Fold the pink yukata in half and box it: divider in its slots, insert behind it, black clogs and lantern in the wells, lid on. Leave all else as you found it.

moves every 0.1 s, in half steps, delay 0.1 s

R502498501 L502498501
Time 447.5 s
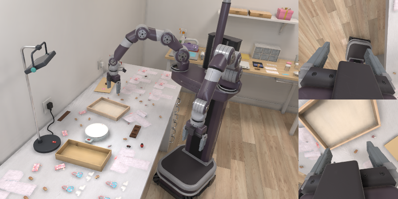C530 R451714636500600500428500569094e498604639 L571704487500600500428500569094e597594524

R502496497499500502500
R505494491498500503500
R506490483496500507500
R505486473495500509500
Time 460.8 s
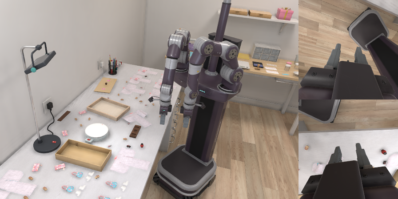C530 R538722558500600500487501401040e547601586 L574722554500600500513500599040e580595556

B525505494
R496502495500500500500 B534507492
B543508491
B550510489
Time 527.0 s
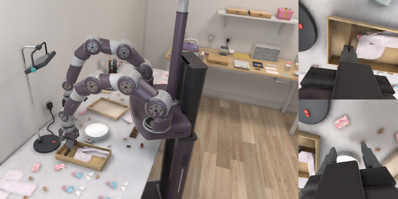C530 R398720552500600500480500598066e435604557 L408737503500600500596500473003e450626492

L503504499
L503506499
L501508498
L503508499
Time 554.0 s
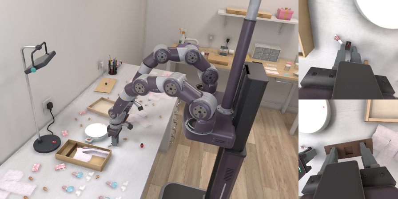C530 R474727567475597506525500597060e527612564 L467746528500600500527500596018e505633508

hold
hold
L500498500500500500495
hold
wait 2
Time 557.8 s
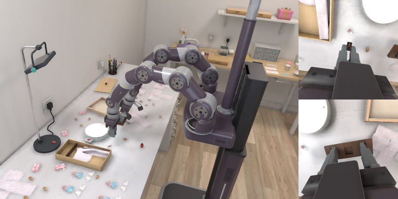C530 R474727567475597506525500597060e526612564 L465724520500600500527500596011e506613502

B532511520
B542514526
B549517530
B554519534
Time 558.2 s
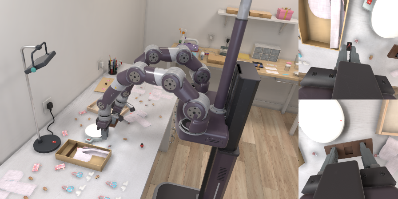C530 R458727559474597505520500598060e510613559 L451724512500600500522500598011e494614496

B556520536
B558520536
B557520535
B552518533
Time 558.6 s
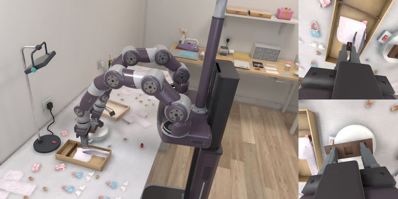C530 R429727542474597502509500600060e481613547 L427724494500600500511500599011e471614483

B547516529
B539514524
B529510519
B519506512
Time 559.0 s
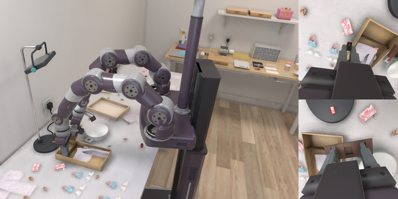C530 R405727525474597500500500600060e457612535 L408724477500600500503500600011e453613470

hold
hold
hold
hold
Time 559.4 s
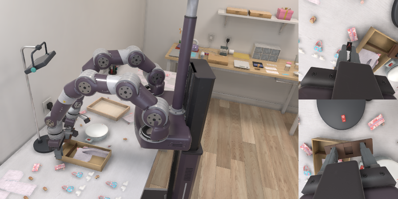C530 R400727521474597500498500600060e452612532 L404724473500600500500500600011e449613467

hold
hold
hold
hold
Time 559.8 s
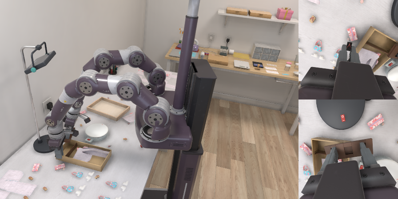C530 R400727521474597500498500600060e452613532 L404724473500600500501500600011e449614467

R503498499
R501498498500502500500 L500498500500502500500
R500500496 L498500499
R502502492500504500500 L499500497500504500500
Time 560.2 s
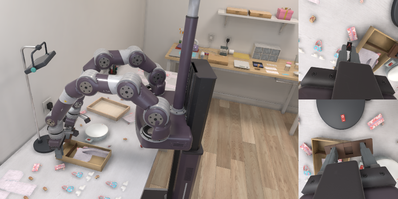C530 R400727521474597500499500600060e452613532 L404724473500600500501500600011e449614467

R504502490500506500500 L500500496500504500500
R504502490500506500500 L499500495500506500500
R503504488499506502500 L498500496500506500500
R502504485499508502500 L498502496500506500500
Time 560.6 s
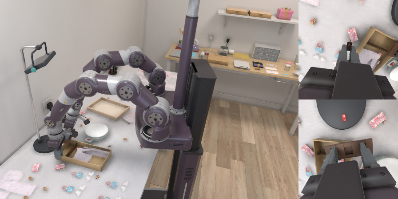C530 R401728519475597501503500600060e452614530 L403724473500600500505500600011e448614467

R502504485500508500500 L497502493499508502500
R502504485500508500500 L497500493499508502500
R502504482500510500500 L496500495500508500500
R502506482500510500500 L496502495500510500500
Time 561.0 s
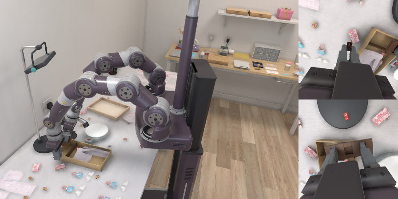C530 R401729516474597502508500600060e453616528 L402725472500600500509500600011e448615466

R503506483500510500500 L497502493500510500500
R503504483499508502500 L497502493500508500500
R503504483499508502500 L496502495500508500500
R502504485500510500500 L496500495499508502500
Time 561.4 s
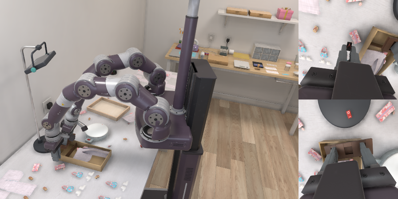C530 R401731512474597504516500599060e453618525 L401726470500600500517500599011e447617465

R502504485500508500500 L498500496499508502500
R502504485500508500500 L499500495500508500500
R503504488500508500500 L499502495500506500500
R502502489499506502500 L498500496500506500500
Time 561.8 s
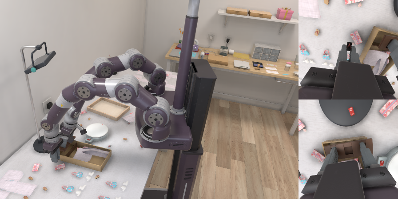C530 R401732508475597506522500597060e454621522 L400726469500600500523500597011e447617465

R502502492499504502500 L498500499500506500500
R502502492500504500500 L498498499
R501500494500504500500 L501500498500502500500
hold
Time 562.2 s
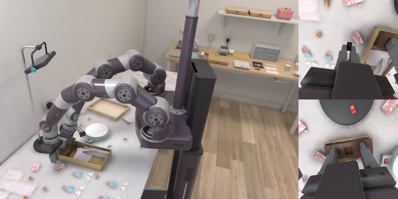C530 R401733506475597507526500597060e454622521 L399727468500600500526500597011e446618464

R503498499
hold
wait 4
R501498503
hold
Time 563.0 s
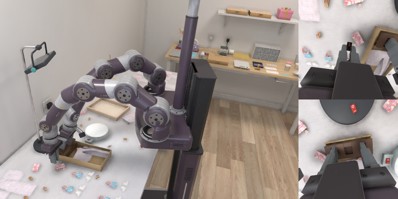C530 R401733506475597507527500596060e454622520 L399727468500600500527500596011e446618464

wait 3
R500498500
R500500500
R502502501
R502502501
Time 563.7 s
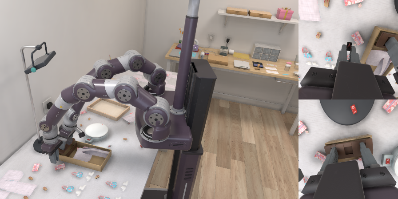C530 R400733506475597507527500596060e454623520 L399727468500600500527500596011e446618464

R502504501
R502504501
R502504501
R502506501
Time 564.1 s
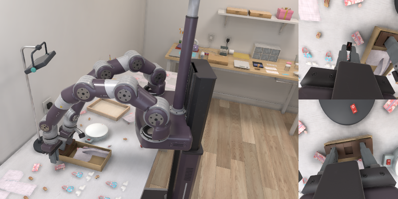C530 R400734506475597507527500596060e454624520 L399727468500600500527500596011e446618464

R502506501
R502504501
R502504501
hold
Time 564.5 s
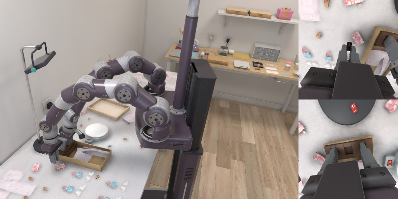C530 R400736506475597507527500596060e454625520 L399727468500600500527500596011e446618464

R503502502
hold
hold
hold
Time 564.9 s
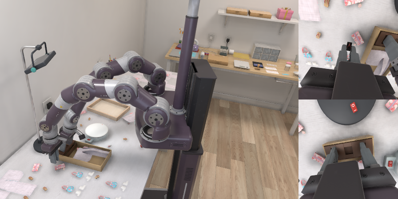C530 R400737506475597507527500596060e453626520 L399727468500600500527500596011e446618464

hold
R503500499
R503502499
R500504500
R500504500
R502504501
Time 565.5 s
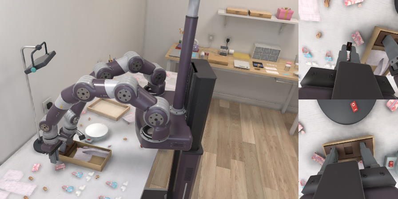C530 R400738506475597507527500596060e453627520 L399727468500600500527500596011e446618464

R502504501
hold
hold
hold
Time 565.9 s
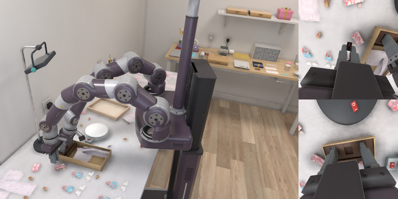C530 R400739506475597507527500596060e453628520 L399727468500600500527500596011e446618464

R502500501
hold
R502502501
R502502501
R503504499
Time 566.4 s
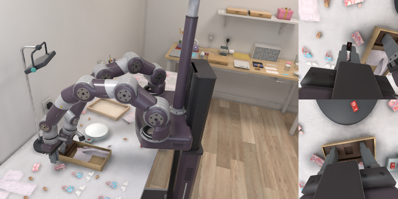C530 R400739506475597507527500596060e453628520 L399727468500600500527500596011e446618464

R503506499
R502508501
R502508501
R502508501
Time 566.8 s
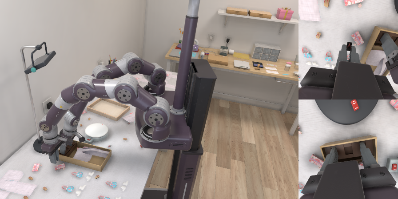C530 R400741506475597507527500596060e453630520 L399727468500600500527500596011e446618464

R502508501
R502506501
R502506501
R503506499
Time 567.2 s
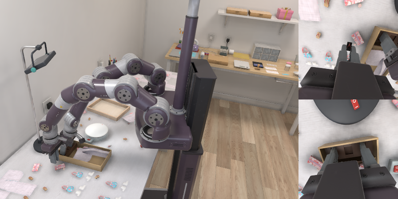C530 R400743506475597507527500596060e453632520 L399727468500600500527500596011e446618464

R503504499
R500502500
hold
R502500501
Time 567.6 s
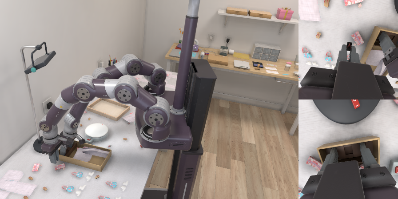C530 R400744505475597507527500596060e453633520 L399727468500600500527500596011e446618464

L500498500
hold
hold
R502500501500500500514
R502500501500500500506
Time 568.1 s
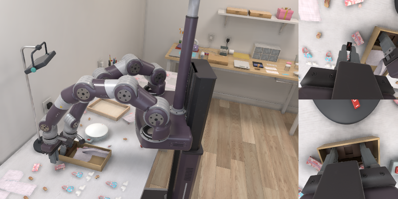C530 R400744505475597507527500596060e453633520 L399727468500600500527500596011e446619464

hold
hold
hold
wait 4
R503496502
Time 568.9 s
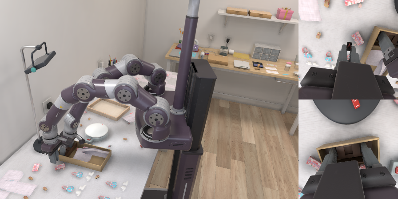C530 R400744505475597507527500596066e453633520 L399727468500600500527500596011e446619464

hold
R500492500
R500490500
R502488501
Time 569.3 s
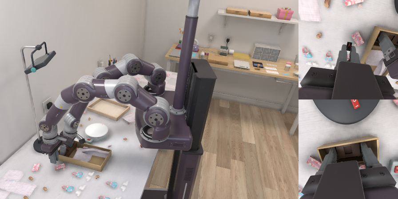C530 R400744505475597507527500596066e453633520 L399727468500600500527500596011e446619464

R503488502
R502482501
R503476499
R505468499
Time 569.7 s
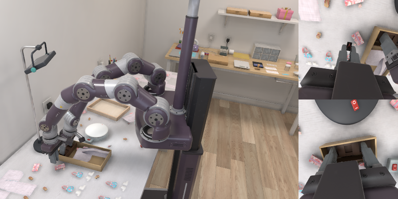C530 R400740505475597507527500596066e453630520 L399727468500600500527500596011e446619464

R504462500
R504462500
R504464500
R504472500
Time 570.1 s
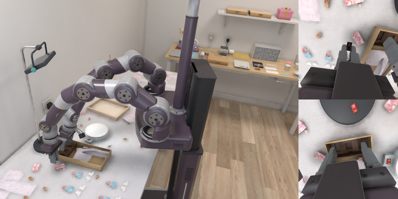C530 R401733505475597507527500596066e454624520 L399727468500600500527500596011e446619464

R504480500
hold
hold
R502498501
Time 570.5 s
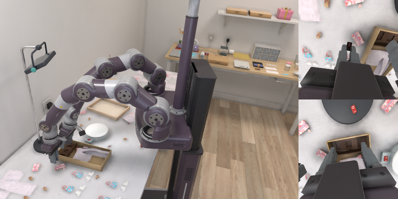C530 R401730505475597507527500596066e455620520 L399727468500600500527500596011e446619464

hold
R502498501500500500495
R502496504 L503498502
R503494507500496500500 L502498504
R507492511499494497500 L502498508
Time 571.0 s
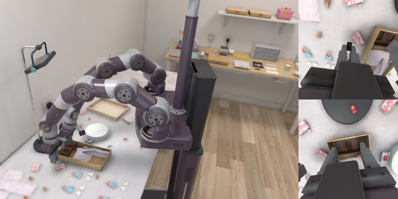C530 R401730505475597507527500596061e455620520 L399727468500600500527500596011e446619464

R509492515500492496496 L501498510
R509488520500488496500 L502498513
R511486523500486496496 L503500514
R514484527500484496500 L502500515
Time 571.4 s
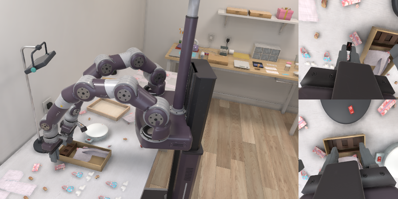C530 R402728509477597505519499598053e455617523 L399727470500600500527500596011e446619465

R514484530501482494497 L501500517
R514484530500482493500 L503498518
R514484530501482491496 L503500518
R514484530502480492500 L502500520
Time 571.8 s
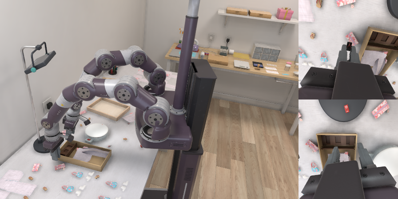C530 R405724515481598502506499600046e454612527 L399727474500600500527500596011e446619467

R516486531501480494497 L504500521
R516486528501482494500 L504498521
R514488527501484494497 L502500520
R511490523500484493500 L501500517
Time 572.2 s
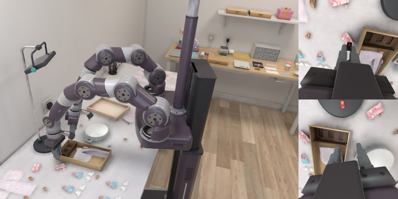C530 R408722521486599501492498600040e454607532 L399728478500600500527500596011e447620470

R511492521500486493500 L503502518
R508494517500488496500 L503502518
R509496515502488497495 L503502518
R511496513501488494500 L505502519
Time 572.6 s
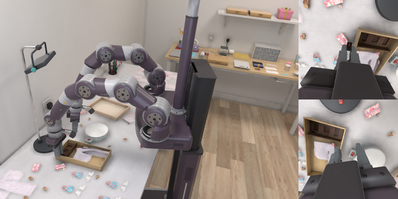C530 R410720526490599500481498598035e454605535 L399729482500600500527500596011e447621472

R509496515501488494497 L505504519
R509496515500486496500 L504506521
R509498515500486496500 L504508524
R509498515500488496500 L505508522
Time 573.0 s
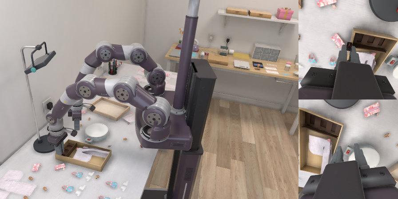C530 R412720529494600499471499596032e454605537 L400730486500600500527500596011e447622475

R509496512500488496496 L505508522
R509496512500488496500 L504508521
R509496512502490497500 L504508521
R508496510502490497500 L505508519502502501500
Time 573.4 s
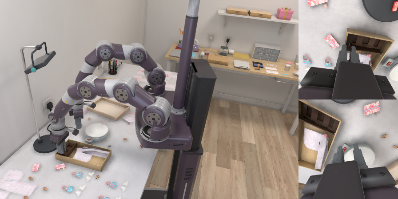C530 R413720532497600499463500593028e453604539 L400732491500600500527500596011e447625478

R507496507499492497497 L504508516
R506498506499494497507 L503506514
R506498506501494498500 L503504511
R504498505 L502502508
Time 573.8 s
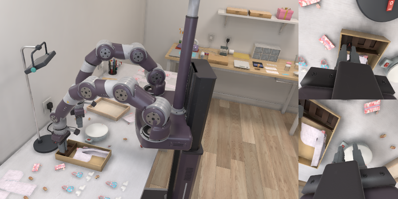C530 R414719533499600499458500591025e453604540 L401734495500600500528500596011e447627480

R503498502500498500500 L501500505
R504498500500498500500
R503498499500498500503 L503498499
hold
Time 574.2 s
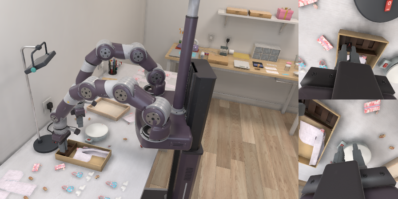C530 R415719534499600500456500590025e453604540 L401735496500600500528500596011e447627481

R502498501500500500496
hold
L501500498
hold
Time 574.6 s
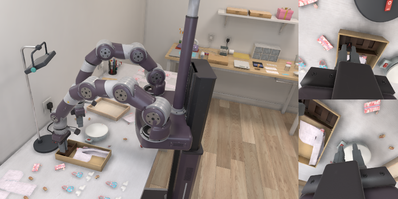C530 R415719534499600500455500590024e453604541 L401735496500600500528500596011e447627481

L500502496
L500504496
L501506498
L502506501
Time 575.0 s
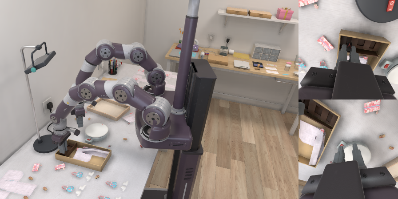C530 R415719534499600500456500590024e453604541 L401736495500600500527500596011e447628480

L502506501
L501508498
L501510498
L503510499
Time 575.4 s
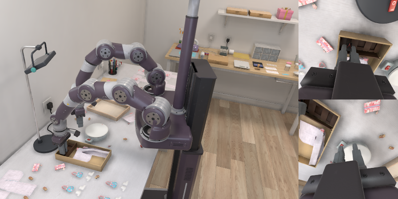C530 R415719534499600500456500590024e453604541 L400738495500600500528500596011e447630480

L503510499
L503510499
L500510500
L502508501
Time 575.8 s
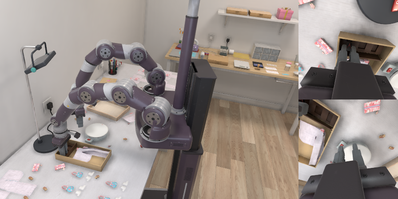C530 R415719534499600500456500590024e453604541 L401740495500600500528500596011e446632480

L503508499
L503506499
hold
L503500499
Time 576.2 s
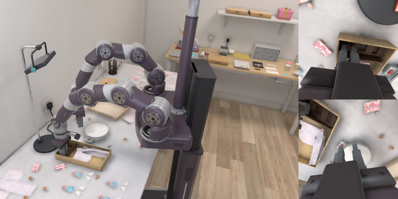C530 R415719534499600500456500590024e453604541 L401742495500600500528500596011e446634480

L503500499
hold
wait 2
L501500498
hold
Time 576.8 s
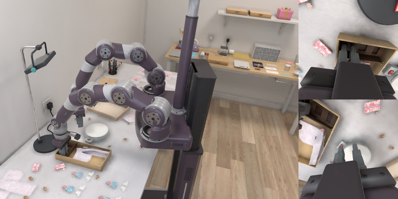C530 R415719534499600500456500590024e453604541 L401743495500600500528500596011e446634480

L502502501
L502502501
L503502499
hold
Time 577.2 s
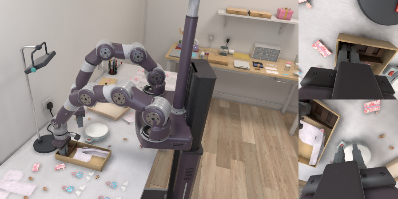C530 R415719534499600500456500590024e453604541 L401743495500600500528500596011e446635481

L503500499
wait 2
L503498499500500500514
L503498499500500500503
hold
